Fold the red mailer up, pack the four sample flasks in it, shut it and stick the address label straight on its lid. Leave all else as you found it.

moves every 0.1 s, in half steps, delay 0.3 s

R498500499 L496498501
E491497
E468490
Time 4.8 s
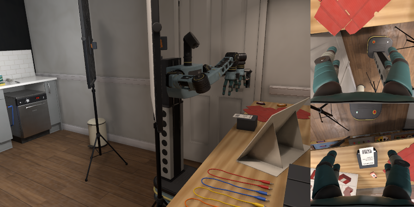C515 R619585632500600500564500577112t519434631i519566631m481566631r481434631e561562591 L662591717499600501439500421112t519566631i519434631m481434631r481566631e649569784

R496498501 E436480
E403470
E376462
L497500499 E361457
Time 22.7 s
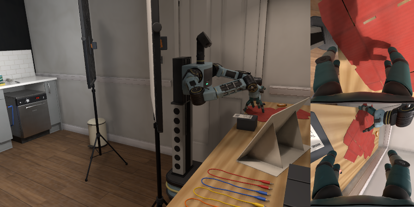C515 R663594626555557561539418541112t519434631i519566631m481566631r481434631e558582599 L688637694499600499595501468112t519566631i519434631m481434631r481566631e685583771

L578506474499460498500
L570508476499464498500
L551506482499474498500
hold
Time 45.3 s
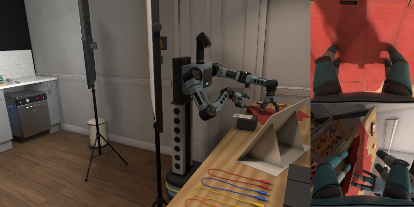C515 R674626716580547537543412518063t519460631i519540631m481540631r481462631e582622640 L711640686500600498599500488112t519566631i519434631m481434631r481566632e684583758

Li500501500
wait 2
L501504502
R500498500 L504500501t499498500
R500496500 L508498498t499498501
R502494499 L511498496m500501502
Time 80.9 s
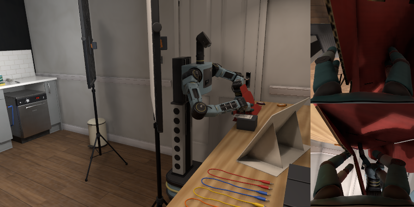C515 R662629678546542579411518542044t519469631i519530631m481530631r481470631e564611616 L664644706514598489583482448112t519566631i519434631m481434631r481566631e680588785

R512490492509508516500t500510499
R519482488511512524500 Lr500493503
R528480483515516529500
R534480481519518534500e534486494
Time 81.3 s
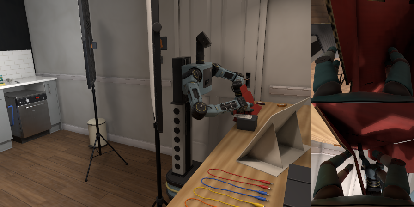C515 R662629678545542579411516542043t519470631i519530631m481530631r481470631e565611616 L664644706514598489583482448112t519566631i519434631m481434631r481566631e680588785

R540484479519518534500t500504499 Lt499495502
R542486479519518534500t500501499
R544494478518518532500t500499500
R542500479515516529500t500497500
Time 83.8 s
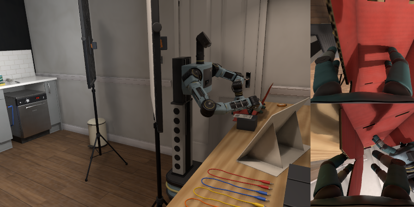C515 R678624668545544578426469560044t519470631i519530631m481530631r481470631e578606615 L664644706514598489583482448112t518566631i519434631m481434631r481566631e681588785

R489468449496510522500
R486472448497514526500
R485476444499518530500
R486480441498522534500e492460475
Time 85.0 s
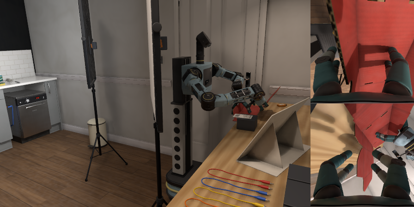C515 R674613647541562567454450573044t519470631i519530631m481530631r481470631e576593606 L664644706514598489583482448112t519566631i519434631m481434631r481566631e680587785

R502496480499518525500
R508500479502526533500t500512500i500488500m500488500r500512500
R514508483506530534500t500508500i500489500m500489500r500511500
R518518490508532533500t500507498i500490497m500490497r500511497
R519528494510534533500t500505500i500496500m500496500r500504500
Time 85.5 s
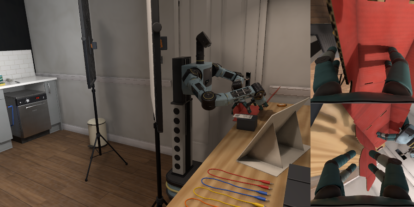C515 R674613644539566564466445577022t519481631i519520631m481520631r481480631e577591606 L664644706514598489583482448112t519566631i519434631m481434631r481566631e680587785

R520536498508534533500t500507497i500491496m500491496r500510496
R521542500508536533500t500514494i500480490m500480490r500520490
R518548505510536533500t500502499i500497499m500497499r500504499
R519554509510536533500t500505498i500492497m500491497r500509496
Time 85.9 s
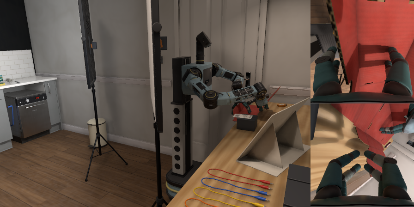C515 R677616643538569561489438577008t519488630i519512630m481512630r481488630e580591607 L664644706514598489583482448112t519566631i519434631m481434631r481566631e680587785

R518562518511534530500t500497501i500503502m500502501r500499501 Lr500492502
R518568526513534528500t500504499i500494498m500493497r500507497
R510566533512532526500t500495502i500506503m500505502r500495502
R498558536511528522500t500500501i500499500m500498500r500502500e500518508
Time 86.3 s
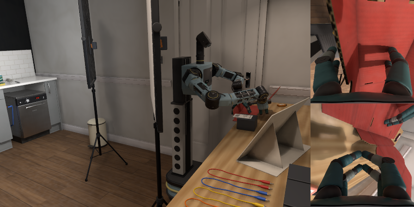C515 R681626644536573558520434572000t519493629i519506628m481507628r481494628e584593609 L664644706514598489583482448112t519566631i519434631m481434631r481566631e680587785

R472538540509518514500t500497502i500506503m500504503r500495503
R451520544t500498501i500504502m500503502r500496502 Lr500493503
R437508548
R437504553i500503501
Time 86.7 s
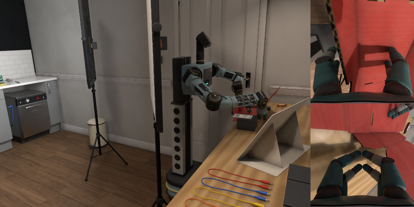C515 R681636649536574557540433562001t519490630i519507629m481508629r481493630e585596611 L664644706514598489583482448112t519566631i519434631m481434631r481566631e681588785

R442502557
R449500559i500502501
R460500562
R474500564
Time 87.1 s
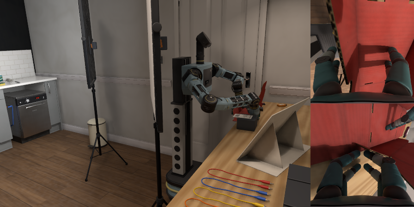C515 R672637657537574556541433561006t519488631i519511631m481511631r481489631e578598609 L664644706514598489583482448112t519566631i519434631m481434631r481566631e681588785

R493502565
R509502562
R521500556
R527500548
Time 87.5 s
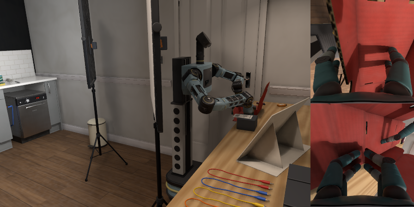C515 R666637667536574557541433562007t519488631i519512631m481511631r481489631e574599608 L664644706514598489583482448112t519566631i519434631m481434631r481566631e681588785

R523498533i500500499m500503501
Ri500499499
Rm500504501
R501500502
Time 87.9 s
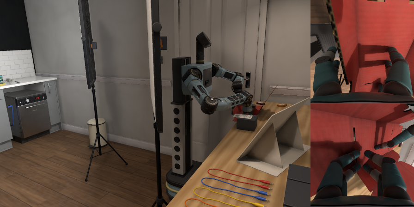C515 R670637677536574557541433562008t519488631i519512632m481509630r481489631e580601612 L664644706514598489583482448112t519566631i519434631m481434631r481566631e681588785

hold
hold
Rm500502501
L504514505
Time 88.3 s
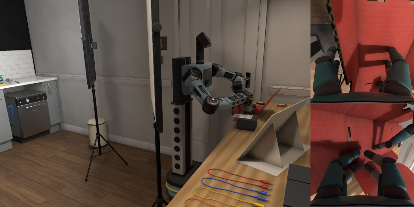C515 R670637677536574557541433561007t519488631i519512631m481512631r481489631e581601613 L664644706514598489583482448112t519566631i519434631m481434631r481566631e681588785

L509514508r500492503
L517514514t500494502
L526512517
L532514522r500493503
L537514524t500496501r500494503
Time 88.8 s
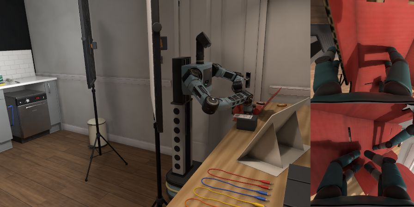C515 R670637677536574557541433561007t519488631i519512631m481513631r481489631e581601613 L665644706514598489583482447112t518566631i519434631m481434631r481565631e680587785

Rm500499500 L535512525
L535512525t501497501
L532512522
L527512521r500494502
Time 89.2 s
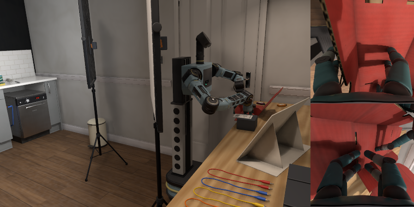C515 R670637677536574557541432561007t519488631i519512631m481513632r481489631e581601613 L670644709514598489582482446112t518565631i519434631m481434631r481566632e680585790

L519512515
L512512511t501497502
Lr500494502
hold
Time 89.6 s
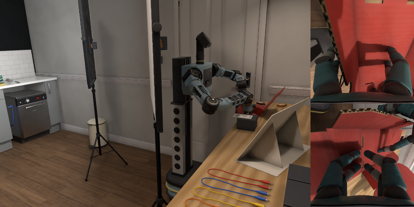C515 R670637677536574557541433561007t519488631i519512631m481512632r481489631e581601613 L675643712513599489583483446112t518565631i519434631m481434631r481566632e679584793

Lt501497501
hold
R496500499 Lt501498501
R479498494 Lr500494502
R460496487e464488478 Lr500494502
R447494485 Lr500494501
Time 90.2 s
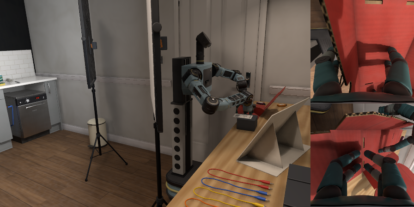C515 R670637677536574557541433561007t519488631i519512631m481512632r481489631e581601613 L675643712513599489583483446112t518565632i519434631m481434631r481566632e679583793

R440492481 Lt502498500
R433490481
R428488484 L502514506
R427488495
